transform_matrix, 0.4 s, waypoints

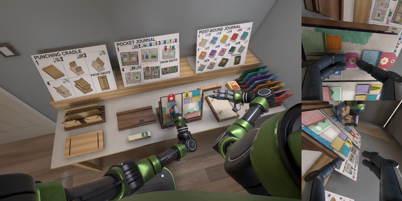R 471 -458 1048, 37 93 -7, -33 21 92, 50, tips 0 -34 145, 12 33 147, -12 33 146. L 471 -219 948, 90 6 -43, 43 2 90, 21, tips 0 19 130, 12 -19 131, -12 -18 130. Base. Camera 100 -16 1704, 52 -9 -85, -18 -98 0
right matrix: -0.869 -0.331 0.369 0.471 0.316 0.205 0.926 -0.458 -0.382 0.921 -0.074 1.048; gripper: 0.050; thumb: 0.000 -0.034 0.145; index: 0.012 0.033 0.147; middle: -0.012 0.033 0.146
left matrix: -0.057 0.430 0.901 0.471 0.998 0.017 0.055 -0.219 0.008 0.903 -0.430 0.948; gripper: 0.021; thumb: 0.000 0.019 0.130; index: 0.012 -0.019 0.131; middle: -0.012 -0.018 0.130
base: 0.000 0.000 0.000

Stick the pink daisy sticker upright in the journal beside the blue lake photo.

right matrix: -0.869 -0.330 0.369 0.471 0.316 0.205 0.926 -0.458 -0.382 0.921 -0.074 1.048; thumb: 0.000 -0.035 0.145
left matrix: -0.058 0.428 0.902 0.470 0.998 0.016 0.056 -0.219 0.009 0.903 -0.429 0.946; gripper: 0.023; thumb: 0.000 0.020 0.129; index: 0.012 -0.019 0.132; middle: -0.012 -0.022 0.133
